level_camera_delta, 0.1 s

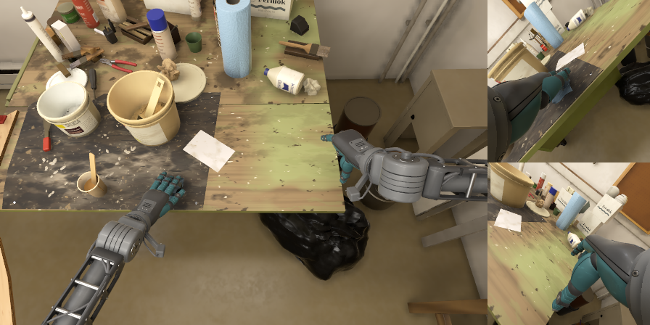R 203 649 341, -7 98 20, -33 -21 92, 72, tips 15 -13 123, 15 106 124, 6 43 74, -10 40 66. L -254 792 256, -6 99 15, -27 13 -95, 24, tips 56 -104 75, 26 -144 97, 2 -141 114, -17 -145 97. Base. Camera 1587, -3 89 46, 100 4 0

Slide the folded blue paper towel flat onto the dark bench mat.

R500500500500500500499t500500500i500500500m500500500r500500499 L506492503502494500502t500500500i500500500m501495496r499500500 B500500500
